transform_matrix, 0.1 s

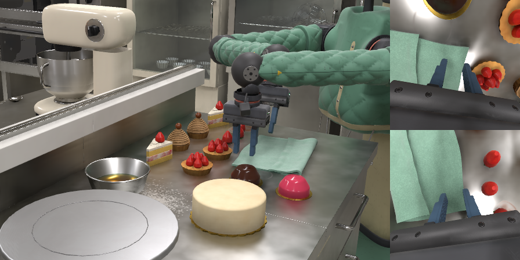R 689 469 920, 29 35 -89, 77 -64 0, 32. L 810 618 918, 0 0 -100, 77 -64 0, 32. Camera 1343 1829 1402, -30 -90 -31, -95 30 3
right matrix: 0.566 0.771 0.291 0.689 0.686 -0.637 0.352 0.469 0.456 0.001 -0.890 0.920; gripper: 0.032
left matrix: 0.640 0.768 -0.002 0.810 0.768 -0.640 -0.001 0.618 -0.002 -0.001 -1.000 0.918; gripper: 0.032

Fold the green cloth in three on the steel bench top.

right matrix: 0.566 0.772 0.290 0.688 0.687 -0.636 0.352 0.469 0.456 0.000 -0.890 0.916
left matrix: 0.633 0.774 -0.002 0.810 0.774 -0.633 -0.002 0.617 -0.003 -0.001 -1.000 0.913
